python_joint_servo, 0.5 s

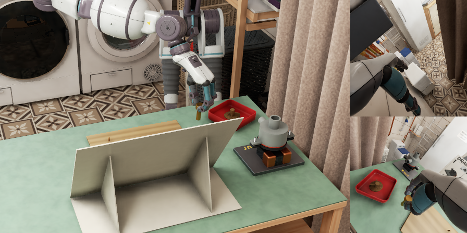R joints 88 49 -86 112 52 -54 38, 676 -87 91, 0 0 -100, 83 56 0, 16, tips 22 42 152, 34 79 154, 8 78 154. L joints 34 46 37 87 49 -95 -27, 572 775 199, 0 0 -100, -100 0 0, 119, tips 21 13 152, 30 -130 154, 6 -130 154. Torso joints 515. Camera 2231 -367 1035, -84 11 -53, 12 99 2
right.servo_j([1.543, 0.853, -1.503, 1.962, 0.907, -0.934, 0.667])
right.gripper.move(0.016)
right.move_thumb(0.022, 0.042, 0.152)
right.move_index(0.034, 0.079, 0.154)
right.move_middle(0.008, 0.078, 0.154)
left.servo_j([0.601, 0.804, 0.643, 1.517, 0.853, -1.658, -0.474])
left.gripper.move(0.119)
left.move_thumb(0.021, 0.013, 0.152)
left.move_index(0.030, -0.130, 0.154)
left.move_middle(0.006, -0.130, 0.154)
torso.move(0.515)

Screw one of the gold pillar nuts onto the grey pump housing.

right.servo_j([1.689, 0.704, -1.482, 1.761, 1.344, -0.918, 0.122])
right.gripper.move(0.002)
right.move_thumb(0.024, 0.063, 0.145)
right.move_index(0.032, 0.068, 0.151)
right.move_middle(0.008, 0.068, 0.150)
left.servo_j([0.599, 0.803, 0.644, 1.516, 0.853, -1.658, -0.475])
